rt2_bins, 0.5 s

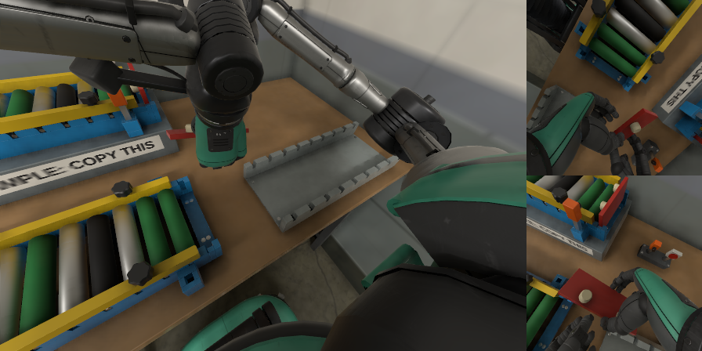R 487 -156 983, -43 27 -86, 90 1 -44, 54, tips 15 10 124, 23 79 126, 7 79 125, -10 43 56, -22 42 51. L 435 -121 1006, 85 -20 -48, 45 -18 87, 30, tips 15 -26 124, 21 -70 125, 4 -71 125, -13 -72 122, -28 -74 109. Base. Head -32 42. Camera 145 -44 1245, 50 -39 -77, -52 -85 9

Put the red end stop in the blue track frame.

0 128 128 128 128 128 128 151 128 128 128 128 128 128 128 128 128 128 128 128 128 128 128 134 127 125 128 130 128 166 128 128 128 128 128 128 128 129 128 128 128 128 128 128 128 128 128 128 128 128
